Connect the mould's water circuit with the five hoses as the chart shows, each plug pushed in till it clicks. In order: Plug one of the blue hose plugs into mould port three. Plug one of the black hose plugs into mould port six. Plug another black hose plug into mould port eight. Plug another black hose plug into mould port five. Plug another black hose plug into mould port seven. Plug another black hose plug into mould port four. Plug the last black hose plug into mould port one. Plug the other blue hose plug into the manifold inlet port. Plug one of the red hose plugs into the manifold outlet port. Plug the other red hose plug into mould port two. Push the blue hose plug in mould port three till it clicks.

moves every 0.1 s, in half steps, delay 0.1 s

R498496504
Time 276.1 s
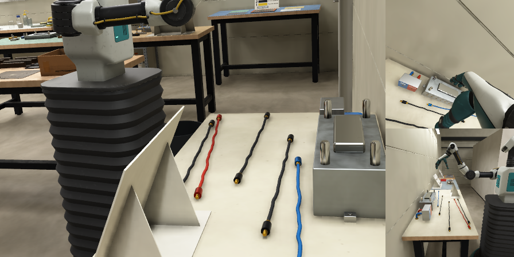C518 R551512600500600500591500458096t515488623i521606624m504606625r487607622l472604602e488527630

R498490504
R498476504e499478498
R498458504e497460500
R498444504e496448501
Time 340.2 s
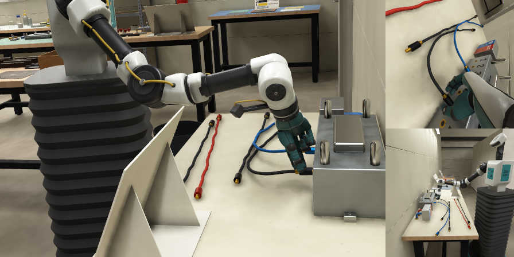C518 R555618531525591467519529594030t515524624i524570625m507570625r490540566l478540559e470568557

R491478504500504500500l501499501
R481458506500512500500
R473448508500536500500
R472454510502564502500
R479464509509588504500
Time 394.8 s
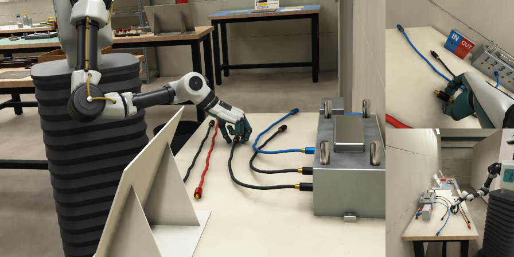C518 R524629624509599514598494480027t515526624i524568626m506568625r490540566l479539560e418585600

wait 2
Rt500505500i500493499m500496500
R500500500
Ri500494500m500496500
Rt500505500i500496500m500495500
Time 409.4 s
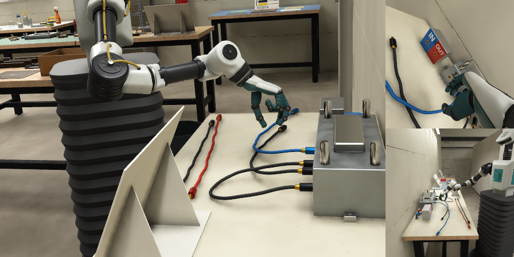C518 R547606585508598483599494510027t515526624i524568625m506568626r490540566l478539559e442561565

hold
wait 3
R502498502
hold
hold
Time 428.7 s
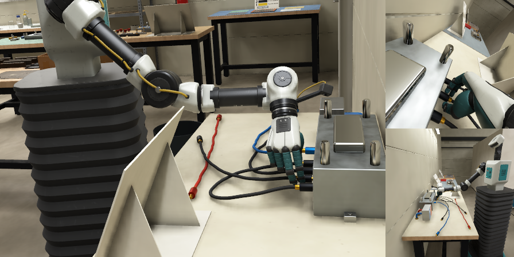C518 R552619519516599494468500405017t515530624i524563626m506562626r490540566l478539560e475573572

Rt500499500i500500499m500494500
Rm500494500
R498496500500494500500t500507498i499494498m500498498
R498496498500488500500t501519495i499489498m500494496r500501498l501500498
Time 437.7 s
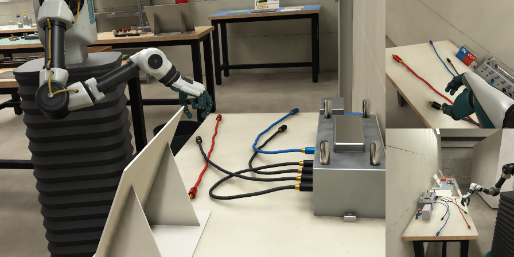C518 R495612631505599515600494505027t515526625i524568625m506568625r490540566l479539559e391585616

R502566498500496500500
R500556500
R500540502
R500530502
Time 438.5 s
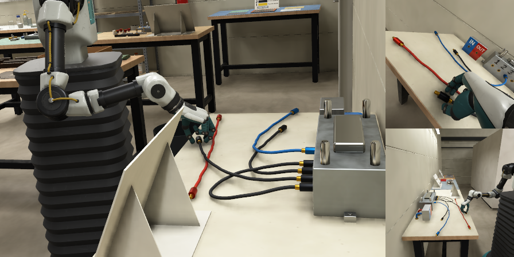C518 R495629630504599515600494508027t515526625i524568625m506568625r490540566l479539559e389589622

hold
hold
hold
R502500502
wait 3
R502500500t500506500i500496500m500496500
R502500498
Ri500496500m500495500
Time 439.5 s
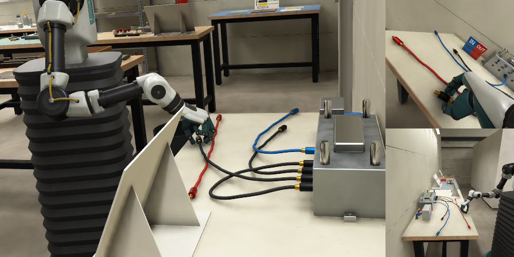C518 R495629630504599515600494508021t516529625i524565625m506565625r490540566l479539559e390589622

Rt499506499i500495500m500495500
Rm500495500
Rt499500500m500495500
Ri499500500m500495500
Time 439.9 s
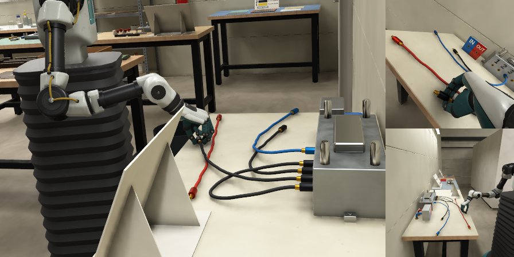C518 R496630630505599515600494508014t515532625i524562626m506560625r490540566l479539559e390588622

Rt500505499i499497499m500499499
Rt501515496i499493498m500496498r500500498l500500498
R500498502t502524491i498489496m499492495r500500497
R502482500t502525490i498488496m499490495l500500497
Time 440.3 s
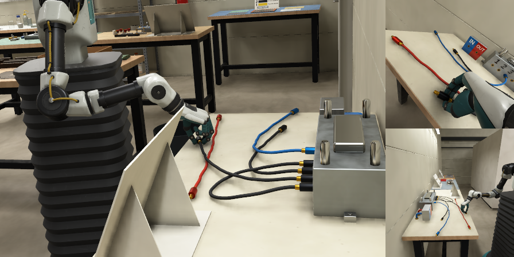C518 R495630630504599515600494508012t515533624i524561625m506559625r490540564l479540558e390588622

R503462495498502500500i498487496m499489495r500500497
R504448491498516500500r500500497l501501498
R505448485498532502500l501501498
R502456483500544502500t503524491i498486495r500500497l500501498
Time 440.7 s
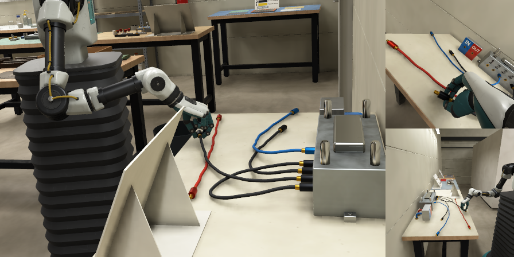C518 R496622628505599514600495497011t515534624i524561626m506559625r490540561l479540555e390587620

R502462481500550502500
R502468481501552504500r500501497l500500498
R504470483501550504500
R503474485501546504500m500488495r500501498l500501498
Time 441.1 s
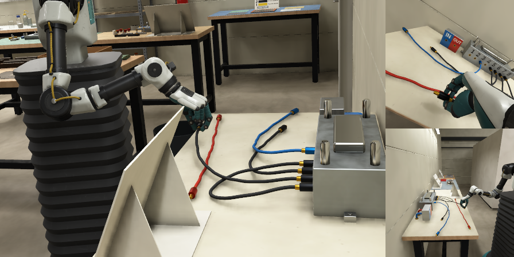C518 R496615623508599513593497464011t514533624i525560626m506559625r490541558l479541553e392590626

R501478487501540504500
R502482489498532502500
R502484491498526502500r500501499l500500499
R501488494500520502500
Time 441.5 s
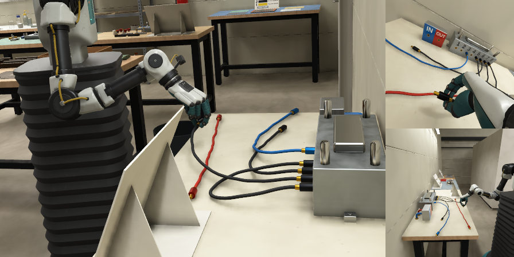C518 R497612621509599511583499444011t514533624i525560625m507559626r490541557l478542552e396592630

R501488496500516502500
Rr499501499
R500494500500504500500
hold
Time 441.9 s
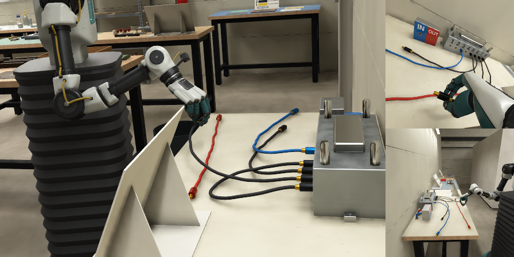C518 R497611620509599511578500437011t514533624i525560625m507559626r490542556l478542551e398593633

hold
hold
B502497500
R501498504 B509490500
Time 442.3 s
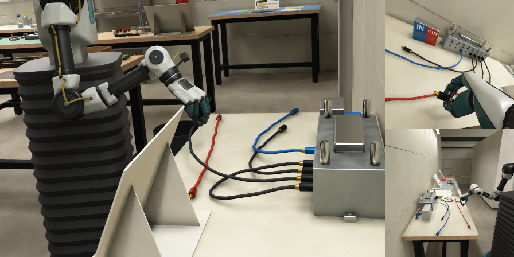C518 R497610620510599511577500437011t514533624i525560625m507559626r490542556l478542551e398593632

B519480500
B529469501
B536461501
B540457501
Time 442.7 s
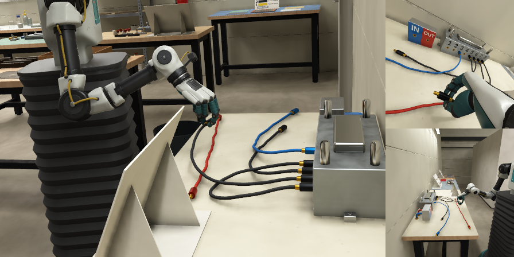C518 R508611609510599511578499437011t514533624i525560625m507559626r490542556l478542551e410593621

B542456501
R497496503 B539458501
R495494507498500500500 B534463500
B527471500
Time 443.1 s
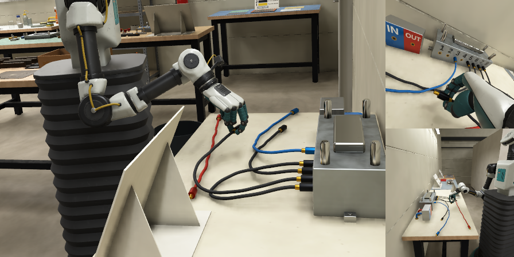C518 R524611592509599511578500437011t515533624i525560625m507558625r490542556l478542551e423593607

B517482501
B508491501
hold
hold
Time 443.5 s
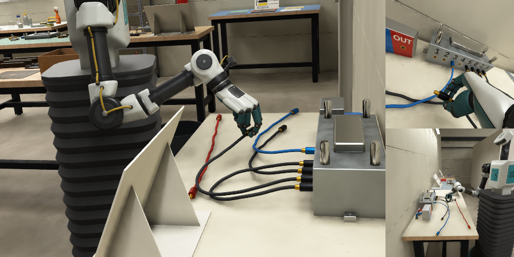C518 R530611586509599511578500437011t515533624i525560625m507558625r490542556l478542551e431593600

hold
hold
hold
R502498500
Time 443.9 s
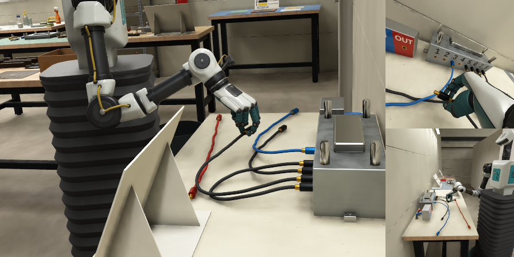C518 R530611586509599511578500437011t515533624i525560625m507558625r490542556l478542551e432593599

hold
hold
hold
hold
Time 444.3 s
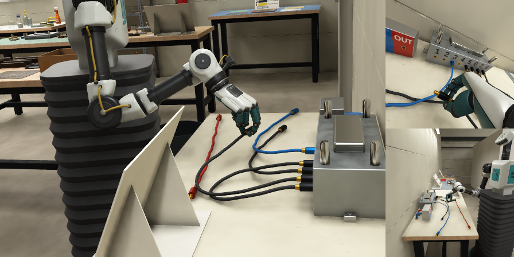C518 R530611586509599511578500437011t515533624i525560625m507558625r490542556l478542551e432593599

R506498489500512500500
R511498475500526500500
R516496462498540500500
R521496457498550502500
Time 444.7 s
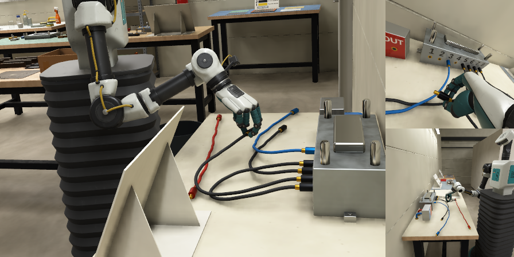C518 R532611582511599510567500426011t515533624i525560625m507558625r490542556l478542551e435593600

R522498450498554502500
R524498450498556502500
R524498448498556500500
R524496450498556500500
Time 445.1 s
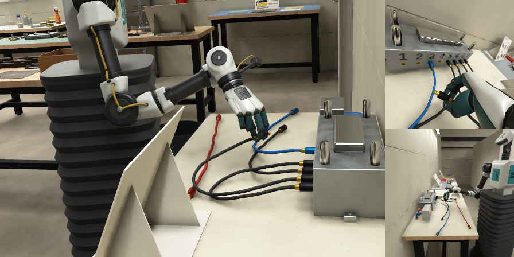C518 R537611571513599505534500406011t515533624i525560625m507558625r490542556l478542551e447592601

R524498448498556502500
R526500449498554502500
R529502455498550502500
R531504463498544500500
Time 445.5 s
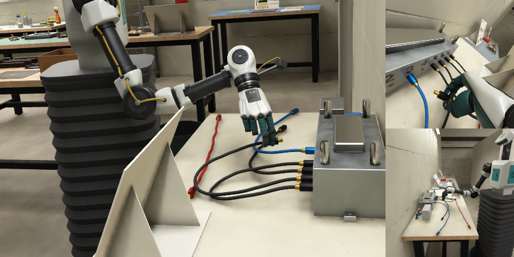C518 R542612560512599500497500400011t515533624i525560625m507558625r490542556l478542551e461587601

R531510473500534500500
R533514481500526500500
R532516489500518500500
R527514494498514500500
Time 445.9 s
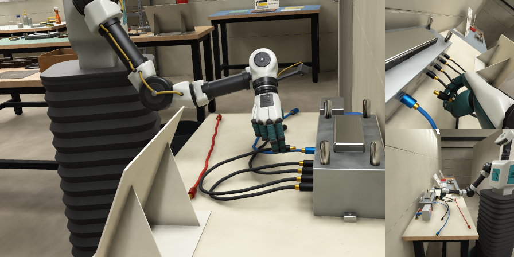C518 R549615555512599498478500403011t515533624i525560625m507558625r490542556l478542551e472581602

R516508497
hold
hold
R497496503
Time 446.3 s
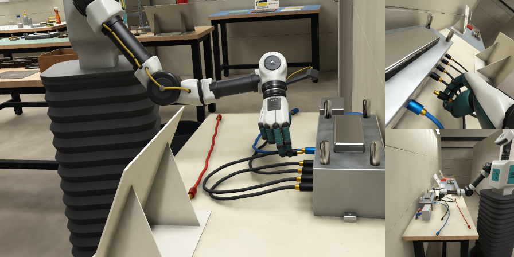C518 R551616555511599496474499403011t515533624i525560625m507558625r490542556l478542551e475580603

hold
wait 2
R497494503
hold
hold
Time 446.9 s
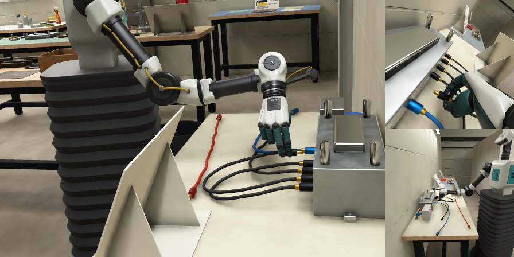C518 R551616555511599496474499403011t515533624i525560625m507558625r490542556l478542551e475580603

hold
R514506497500502498500
R529514492501504496500
R533512491501504494500
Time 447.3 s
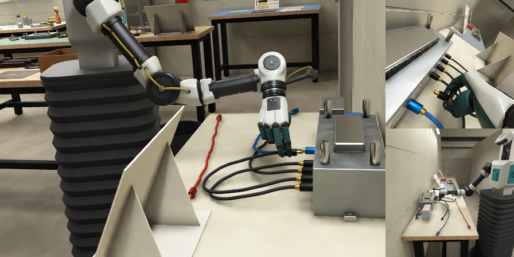C518 R552618554512599496474500404011t515533624i525560625m507558625r490542556l478542551e477578604

R525506495499504496500
R518500496
R514496497
R510494498
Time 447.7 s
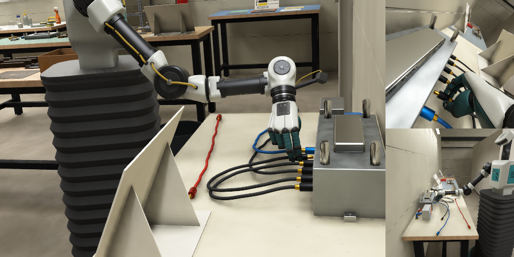C518 R558619553514599496471500404011t515533624i525560625m507558625r490542556l478542551e482575604

R510494498
R508496500
R507496503
R505494503
